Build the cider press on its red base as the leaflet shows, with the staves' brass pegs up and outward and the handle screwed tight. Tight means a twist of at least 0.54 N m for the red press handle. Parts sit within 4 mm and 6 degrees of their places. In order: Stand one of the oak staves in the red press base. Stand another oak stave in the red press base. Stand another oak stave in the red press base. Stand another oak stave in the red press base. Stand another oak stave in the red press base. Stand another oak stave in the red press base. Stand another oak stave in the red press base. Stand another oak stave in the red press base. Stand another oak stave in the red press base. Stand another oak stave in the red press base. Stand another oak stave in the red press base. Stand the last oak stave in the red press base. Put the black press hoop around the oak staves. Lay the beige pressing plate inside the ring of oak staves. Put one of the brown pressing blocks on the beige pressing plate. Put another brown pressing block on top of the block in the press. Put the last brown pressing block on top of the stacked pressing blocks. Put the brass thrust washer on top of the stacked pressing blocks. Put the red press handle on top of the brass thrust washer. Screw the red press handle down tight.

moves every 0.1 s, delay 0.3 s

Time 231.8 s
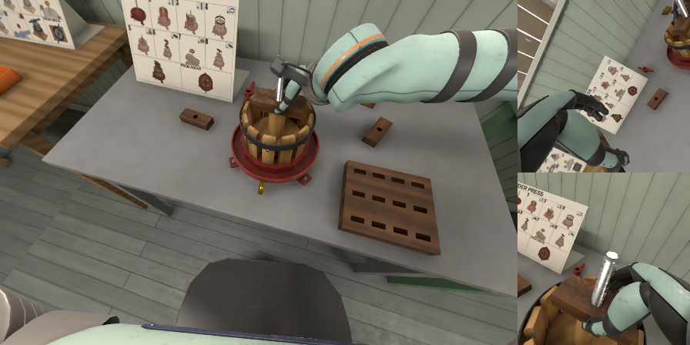C562 R509572336453587515528499596039t513512604i520564605m504564605e595530291 L407516326482598508456499410057t513495604i520426605m506427605e370519257

Rt500499500i500503500m500503500
Rt500498500i500503500m500503500
Rt500492500i500509500m500509500
Rt500493500i500509500m501509500
Rt500495500
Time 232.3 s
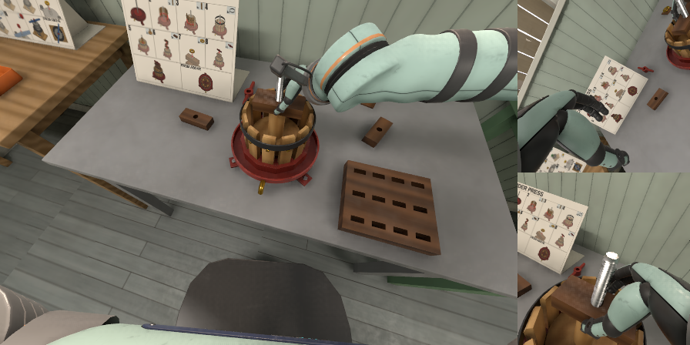C562 R509572336453587515528499596044t513509605i521566605m504566606e595530291 L407516326482598508456499410057t513495604i520426605m506427605e370519257

Rt500499500
hold
R501498498
R501493498
R501485499
R502477500499498498500
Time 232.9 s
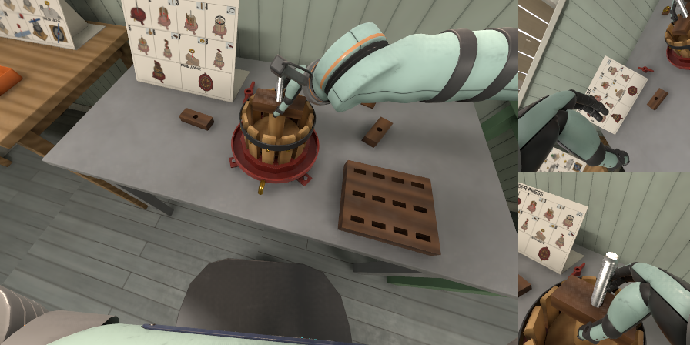C562 R509572336453587515528499596060t513503605i521576605m505576606e596530291 L407516326482598508456499410057t513495604i520426605m506427605e370519257

R504472501499494496500
R511476502499491494500
R519486503499491494500
R528500505499490493500t500498500i499502500m500502500
R537513508499487490500
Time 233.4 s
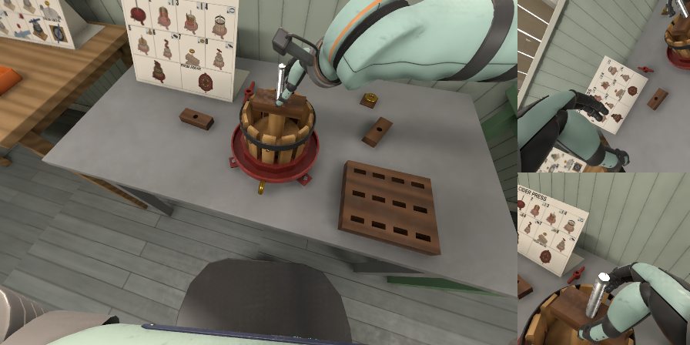C562 R510562336456589511522499597060t513503605i521576605m505576606e597524289 L407516326482598508456499410057t513495604i520426605m506427605e370519257

R544522510499485488500
R547526510500483487500
R548527510501482486500
R549527510502482486500
R549527509503482486500
